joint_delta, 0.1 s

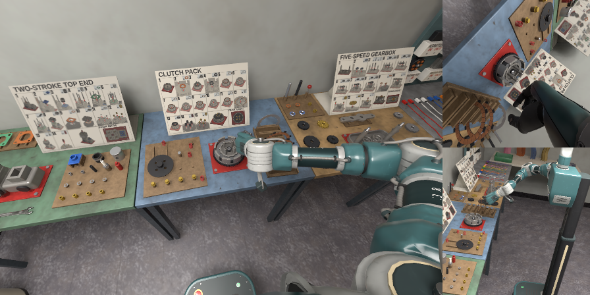R joints 60 58 -91 120 10 -69 -5, 529 -226 974, 56 -68 -47, 51 73 -45, 8, tips 15 30 124, 15 63 126, 6 44 74, -10 40 66, -21 39 59. Torso joints 811. Base. Head -11 53. Camera 126 -19 1524, 59 -11 -80, -19 -98 0

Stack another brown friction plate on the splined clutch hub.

R487505539481515481610501t500500500i500500500m499500500l499500499
